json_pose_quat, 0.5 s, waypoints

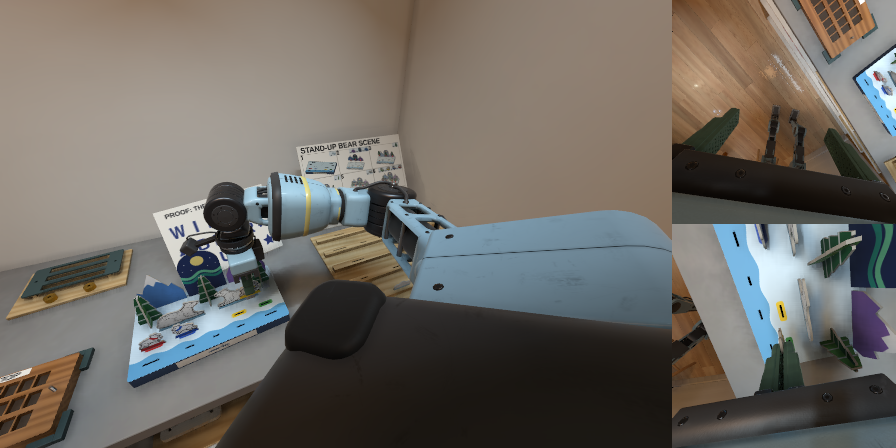R 469 -346 100, 0 1 -100, 81 -59 -1, 2. L 494 125 331, 0 0 -100, 0 -100 0, 110. Base. Head -63 34. Camera 117 -79 539, 37 -74 -56, -89 -45 0
{"right": {"position": [0.469, -0.346, 0.100], "rotation": [0.005, -0.891, -0.454, -0.001], "gripper": 0.002}, "left": {"position": [0.494, 0.125, 0.331], "rotation": [0.000, 1.000, 0.000, 0.001], "gripper": 0.110}, "base": [0.000, 0.000, 0.000], "head": [-1.107, 0.594]}

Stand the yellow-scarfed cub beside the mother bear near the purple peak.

{"right": {"position": [0.494, -0.319, 0.070], "rotation": [0.004, -0.888, -0.459, -0.002], "gripper": 0.000}}
